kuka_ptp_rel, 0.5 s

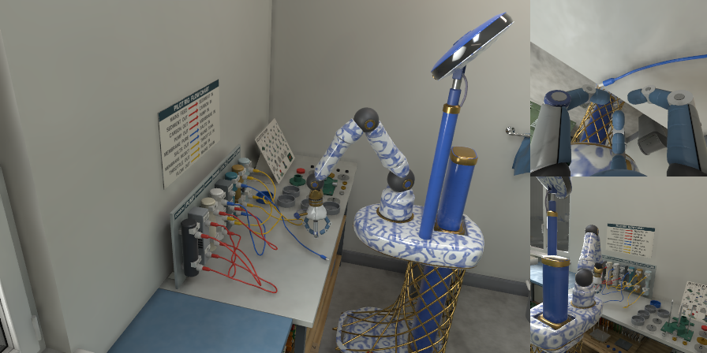R joints -33 30 -12 125 19 32 90, 375 154 106, -11 4 -99, 9 -99 -5, 28, tips 0 -22 132, 19 11 133, -19 11 132. Torso joints 593. Base. Camera 175 1807 1158, 23 -87 -43, -96 -27 2

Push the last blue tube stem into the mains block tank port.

PTP_REL {A1 -0.47, A2 11.59, A3 2.58, A4 0.65, A5 13.07, A6 -6.72, A7 12.97}
